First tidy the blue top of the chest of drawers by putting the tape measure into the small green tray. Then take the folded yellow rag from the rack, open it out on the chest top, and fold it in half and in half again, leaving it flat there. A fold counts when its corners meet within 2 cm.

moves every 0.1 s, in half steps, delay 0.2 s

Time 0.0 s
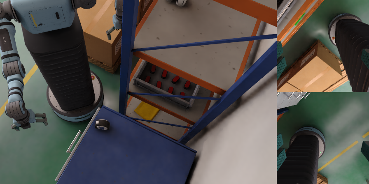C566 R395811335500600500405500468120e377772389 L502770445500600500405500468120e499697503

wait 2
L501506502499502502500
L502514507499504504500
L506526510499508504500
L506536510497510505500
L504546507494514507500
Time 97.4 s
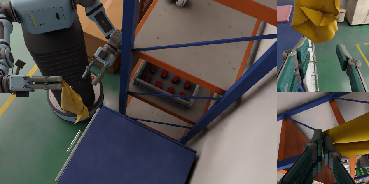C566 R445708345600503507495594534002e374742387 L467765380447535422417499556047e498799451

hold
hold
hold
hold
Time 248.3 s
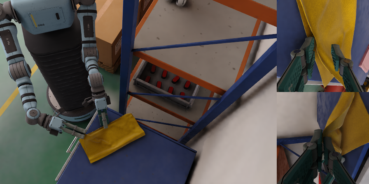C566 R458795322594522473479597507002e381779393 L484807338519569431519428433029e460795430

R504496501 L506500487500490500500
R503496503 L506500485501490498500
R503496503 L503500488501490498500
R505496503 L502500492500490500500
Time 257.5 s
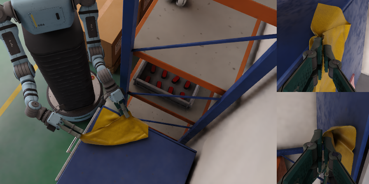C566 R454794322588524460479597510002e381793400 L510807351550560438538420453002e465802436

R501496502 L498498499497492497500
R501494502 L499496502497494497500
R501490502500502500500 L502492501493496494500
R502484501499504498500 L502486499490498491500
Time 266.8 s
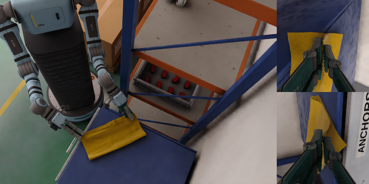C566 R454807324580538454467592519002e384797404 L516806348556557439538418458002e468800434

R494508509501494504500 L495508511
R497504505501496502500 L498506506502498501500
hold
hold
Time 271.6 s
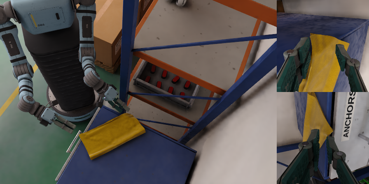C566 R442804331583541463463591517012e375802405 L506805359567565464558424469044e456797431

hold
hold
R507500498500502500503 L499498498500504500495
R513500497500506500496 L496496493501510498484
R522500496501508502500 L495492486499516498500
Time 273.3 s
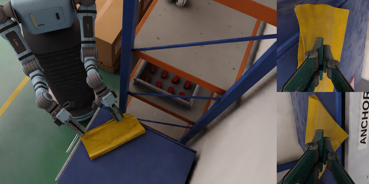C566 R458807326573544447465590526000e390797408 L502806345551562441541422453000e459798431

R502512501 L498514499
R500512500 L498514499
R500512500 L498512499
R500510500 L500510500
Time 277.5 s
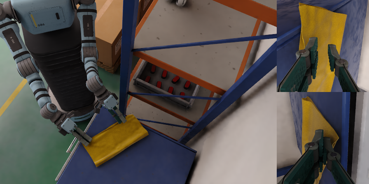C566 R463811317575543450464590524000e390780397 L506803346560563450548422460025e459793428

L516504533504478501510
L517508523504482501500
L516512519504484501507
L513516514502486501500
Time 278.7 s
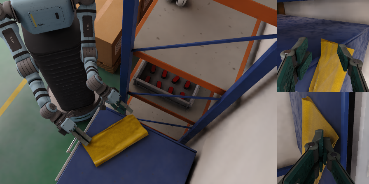C566 R463811317575543450464590524000e390780397 L510810358567566467559425471051e459796430

hold
hold
hold
L501502496
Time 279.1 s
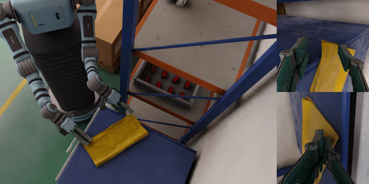C566 R463811317575543450464590524000e390779397 L511810358567566467559425470052e459796430

hold
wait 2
L502506499
L504510499499502498500
L506516500
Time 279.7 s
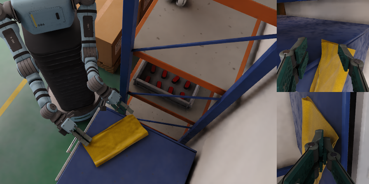C566 R463811317575543450464590524000e390780397 L511810357567566467559425470052e459796430

L507518498499504498500
L509516496499504498500
L512512495497504495500
L516508494497504495500
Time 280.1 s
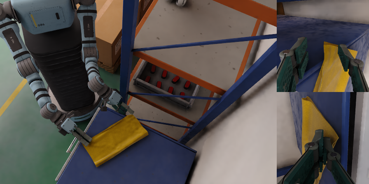C566 R463811317575543450464590524000e390780397 L512813357568565465557424470052e460798432

L519504491497504495500
L522502487496502493500
L525500484496502493500
L525500486496504493500
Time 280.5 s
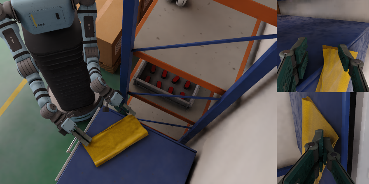C566 R463811317575543450464590524000e390780397 L516815356569562462554421470052e462799432

L522500487495504495500
L515500490495504495500
L508498494497502495494
L502494499497502495500
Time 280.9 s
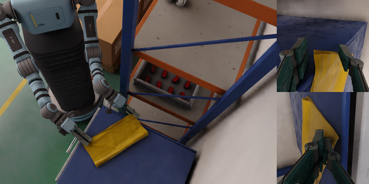C566 R463811317575543450464590524000e390780397 L520815353571558460550418471052e464798432

L498488499499502498493
L496486501
L496482501501502498495
L498482499499502498500
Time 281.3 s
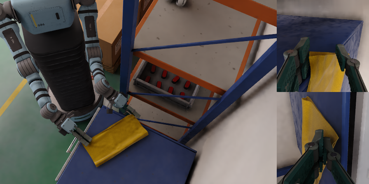C566 R463811317575543450464590524000e390780397 L521813353572555457547416472041e464799433

L498482499498502499495
L496486499
L496488499501502498496
L496490499501502498500
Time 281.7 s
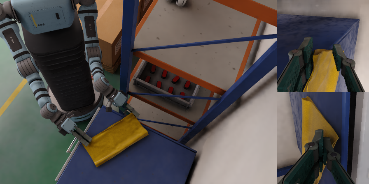C566 R463811317575543450464590524000e390780397 L520809353572554456546416472031e464799433

L496494499500502500500
L497498497500502500500
L497500495500502500497
L498500493500502500500
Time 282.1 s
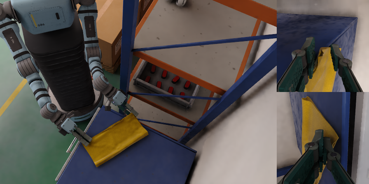C566 R463811317575543450464590524000e390780397 L519807353571554455545416471027e463799433

L498500493500502500500
hold
hold
hold
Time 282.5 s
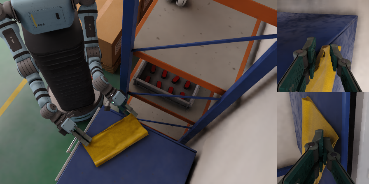C566 R463811317575543450464590524000e390780397 L519807352571554454545416470024e463799433

L501502498500500500497
L501502498500500500497
L501502498500500500493
hold
L501502496500500500494
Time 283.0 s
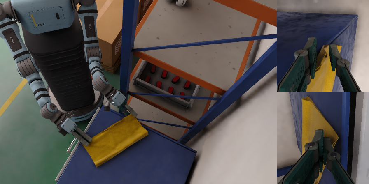C566 R463811317575543450464590524000e390780397 L519808352571554454545416471018e463799433

L501504496
L501504498500500500497
L498506499
L498506499500500500495
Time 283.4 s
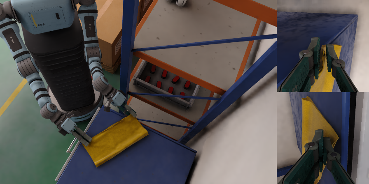C566 R463811317575543450464590524000e390780397 L519808352571553454545415471008e463799433

L498506499
hold
hold
hold
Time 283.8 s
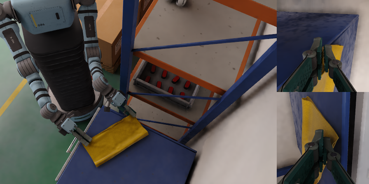C566 R463811317575543450464590524000e390780397 L518809352571553454545415471002e463799433

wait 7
L498494499505504495500
L496486501511510491500
L492476500515516483500
L490466499518522478500
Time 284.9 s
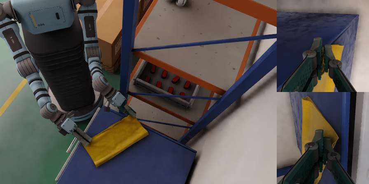C566 R463811317575543450464590524000e390780397 L518808352571553454542415468002e462799433

L486462496521524475500
L485462494523524475500
L481460493524526471500
L480460490525530469500
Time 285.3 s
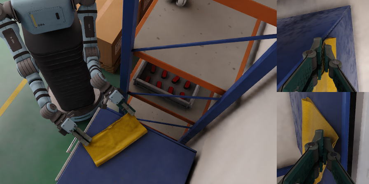C566 R463811317575543450464590524000e390780397 L515801352571549449523416451002e460800433

L476458487526532466500
L473456484527536460500
L468456481530538458500
L465460478530540458500
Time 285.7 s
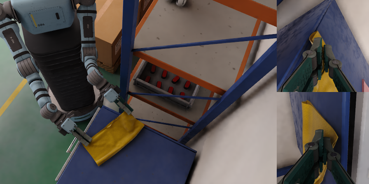C566 R463811317575543450464590524000e390780397 L511792350570543443492425434002e457800433

L461464475529540460500
L461468475527540460500
L460472473526542459500
L460478473526542459500
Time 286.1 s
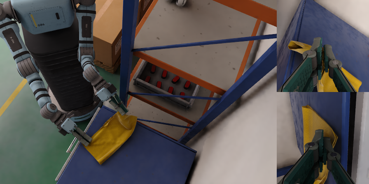C566 R463811317575543450464590524000e390780397 L503784346564536432454448428002e453799432

L456482470523544461500
L456484470521544460500
L455488467520544458500
L455492467518544455500
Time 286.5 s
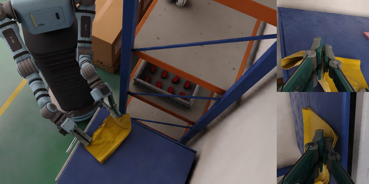C566 R463811317575543450464590524000e390780397 L496780341554533422426475438002e452798431

L453500467518546455500
L453506467518548455500
L452510464518550455500
L454514465518550455500
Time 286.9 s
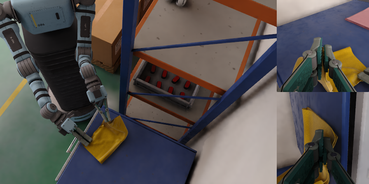C566 R463811317575543450464590524000e390780397 L485778334536530412407513467002e452797431

L457518468518550457500
L462520471516548457500
L466524472513544458500
L469526475511540459500
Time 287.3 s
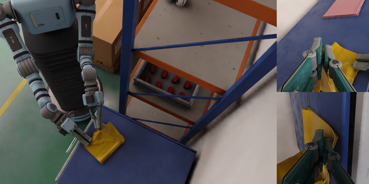C566 R463811317575543450464590524000e390780397 L475781327515534407411545502002e455794429

L471532478510540461500
L475534479510540461500
L483530485508532469500
L490522491506522479500
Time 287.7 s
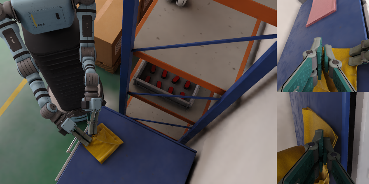C566 R463811317575543450464590524000e390780397 L469786322499539408432568529002e459791427

hold
L501504498501504496500
L501502498
hold
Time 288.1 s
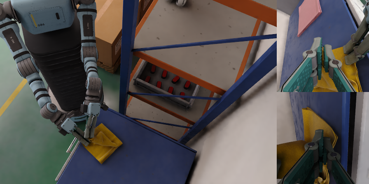C566 R463811317575543450464590524000e390780397 L467790320492542410446574540002e460789426

hold
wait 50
R500500500
R498496499 L501500498501502498500
R498492499500496500500 L501502498499502496500
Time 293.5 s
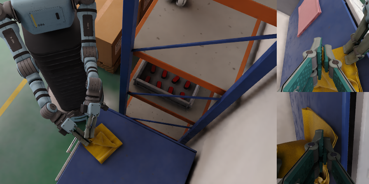C566 R463811317575543450464590524000e390780397 L467790320492543410447575540002e460789426

R494486500501494498500 L500502500500504494500
R487484503501492496500 L498504499500504492500
R476484506503492497500 L496504499500504492500
R458486509503488495500 L494504500500504494500
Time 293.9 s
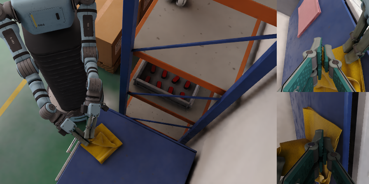C566 R462809317577543452464590524000e388781397 L467791320492543410450576541002e460789426

R441488513504486493500 L496506501500504494500
R429490518503488490500 L494508498499504489500
R428490520503492490500 L495510497500506485500
R437488520505494491500 L493512496498508483500
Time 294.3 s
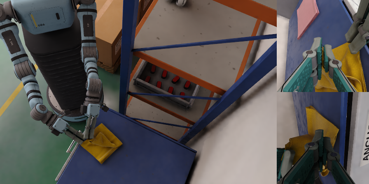C566 R453806319581541459465591523000e380790398 L466792320491543410455579542002e460789426

R450486517507494489500 L491514495499508481500
R458484516511496489500 L491522495499508479500
R461484512513496489500 L491522495499508479500
R466484510513496491500 L491522495501508482500
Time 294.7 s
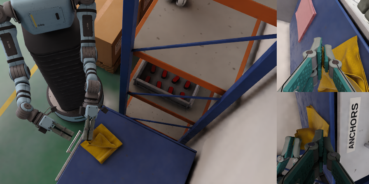C566 R441804322585538463470592525000e374796399 L465794319492543410466583543002e459789426

R471486509513496491500 L491522495501508482500
R475488508512496493500 L493522496501508480500
R480490505510498494500 L493522496501506480500
R484492504507498496500 L495522497501506480500
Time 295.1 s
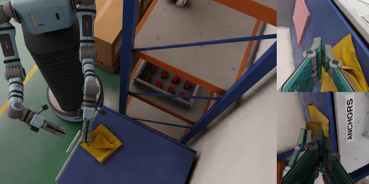C566 R433801325588535468476591533000e366798398 L463800317493545411483587545002e457789426

R488494505507498498500 L494520498501506480500
R491496502507498498500 L496516499502506484500
L496512499503504488500
L498506499502502494500
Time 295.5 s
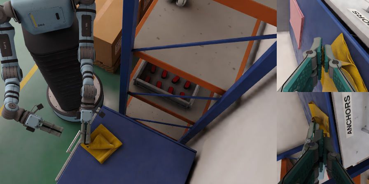C566 R430799325589535471478590538000e364797397 L461804316496547412497588547002e456789426

hold
hold
hold
hold
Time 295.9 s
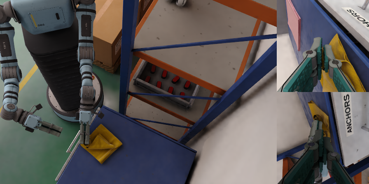C566 R430799325590534472478589539000e364797397 L461805316496547412501588547002e455789426

hold
L499498502
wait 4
L500502500
L498504499
L496506499500502500500
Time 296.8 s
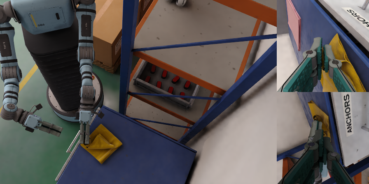C566 R430799325590534472478589539000e364797397 L461805316496547412501588547002e455789426

L494506498
L494508498500502500500
L494508498500502500500
L492508498
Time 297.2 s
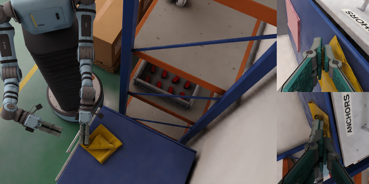C566 R430799325590534472478589539000e364797397 L460807316495547412501588547002e455789426

L493508496500502500500
L495508497
L494508498501504498500
L496506499
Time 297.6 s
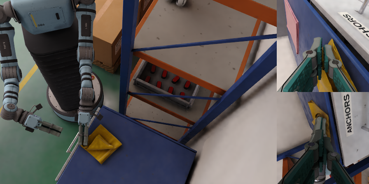C566 R430799325590534472478589539000e364797397 L459808315494547412502588547002e455788425

L496504499500502500500
hold
hold
hold
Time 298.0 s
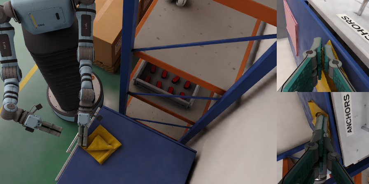C566 R430799325590534472478589539000e364797397 L458809315493548412503588547002e455788425

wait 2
L501498498500500500510
L501494498500502500506
L501492498500502500505
L501494496
R500500500 L501494498500502500504
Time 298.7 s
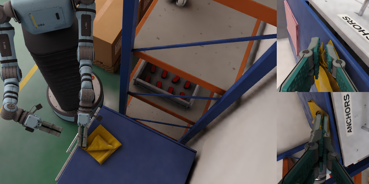C566 R430799325590534472478589539000e364797397 L458809315492548412503588547006e456787425

L498496501500504500500
L493498504500504500500
L489498509502506501500
L484498512502506501500
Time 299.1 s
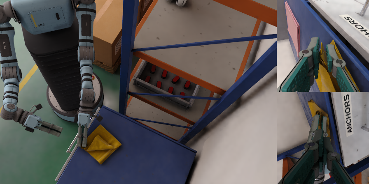C566 R430799325590534472478589539000e364797397 L458808314491548412504588547011e456786424

L484498512502506501500
L484500514
L488500515500504500500
L490496516500504500500
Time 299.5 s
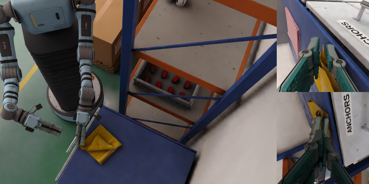C566 R430799325590534472478589539000e364797397 L455808317488549414506587548011e454789426

L494492515502504501500
L496488515
L496484514502500501500
L496482514502500501500
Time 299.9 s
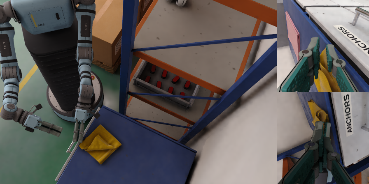C566 R430799325590534472478589539000e364797397 L453807320485549414507587549011e453792428

L499484512502502501500
L500486508
hold
hold
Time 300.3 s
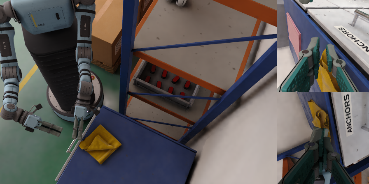C566 R430799325590534472478589539000e364797397 L453803323485550415507587550011e452793428

hold
L506496508502498501500
L516492517504496501503
R502500501 L529488524504494499500
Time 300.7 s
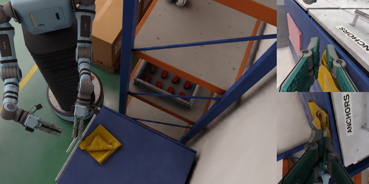C566 R430799325590534472478589539000e364797397 L453802323485551415507586550011e452793428

R504498499 L539484531505492497500
R507498498 L544484535507490498500
R511500497498502501500 L544488535507490498500
R521502493492502506500 L547492533507488498500
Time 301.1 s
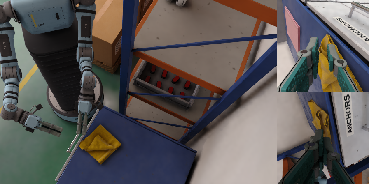C566 R430799325590534472478589539000e364796397 L460799329490553416505584553014e454796430

R530502489487504509500 L551494534509486498504
R540506484486506513500 L554498537508484500500
R550510483486506513500 L560500539508482500503
R555510482484506512500 L564502538508482500500
